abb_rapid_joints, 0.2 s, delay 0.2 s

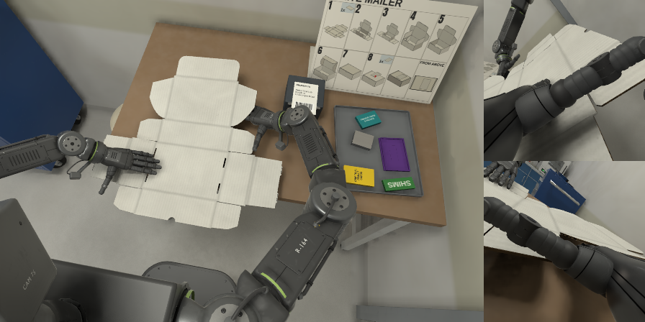R joints 68 36 -87 53 138 -50 -76, 619 -172 806, 2 28 -96, 40 88 26, 81, tips 103 1 26, 23 111 90, 3 128 86, -15 122 82, -33 105 70. L joints 53 62 -82 103 113 -40 -68, 422 172 771, 2 -17 -99, -9 98 -17, 81, tips 103 -2 27, 23 -125 75, 4 -137 74, -15 -128 73, -33 -104 71. Torso joints 681. Base. Camera 124 -215 1652, 41 6 -91, 17 -98 1
T_ROB_R: MoveAbsJ [68.4,36.3,-87.1,53.2,137.9,-50.2,-76.1], vmax, fine, tool0;
T_ROB_R: g_MoveTo 80.6;
T_ROB_R: Set_thumb [102.5,0.8,26.2];
T_ROB_R: Set_index [23.3,110.7,90.4];
T_ROB_R: Set_middle [3.1,128.3,85.6];
T_ROB_R: Set_ring [-15.0,121.8,82.1];
T_ROB_R: Set_little [-32.7,104.8,69.9];
T_ROB_L: MoveAbsJ [52.9,61.6,-82.3,103.0,112.5,-40.4,-68.5], vmax, fine, tool0;
T_ROB_L: g_MoveTo 80.6;
T_ROB_L: Set_thumb [102.8,-1.8,27.0];
T_ROB_L: Set_index [22.6,-125.3,75.2];
T_ROB_L: Set_middle [3.8,-136.7,74.4];
T_ROB_L: Set_ring [-15.3,-127.9,73.3];
T_ROB_L: Set_little [-32.6,-103.9,70.9];
Set_torso [680.7];
Set_base [0.0,0.0,0.0];

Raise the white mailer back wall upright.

T_ROB_R: MoveAbsJ [68.5,36.1,-87.1,52.8,137.9,-50.4,-76.1], vmax, fine, tool0;
T_ROB_R: Set_thumb [102.5,0.4,25.9];
T_ROB_R: Set_index [19.4,126.3,72.7];
T_ROB_R: Set_ring [-14.6,121.8,81.3];
T_ROB_R: Set_little [-32.7,105.0,70.0];
T_ROB_L: MoveAbsJ [53.4,60.4,-83.7,102.3,109.7,-40.3,-66.1], vmax, fine, tool0;
T_ROB_L: Set_thumb [102.6,-0.2,26.0];
T_ROB_L: Set_index [24.6,-122.8,78.6];
T_ROB_L: Set_middle [3.4,-127.1,87.9];
T_ROB_L: Set_ring [-18.0,-126.4,75.6];
T_ROB_L: Set_little [-33.8,-100.9,73.6];
Set_base [0.1,-0.1,0.0];
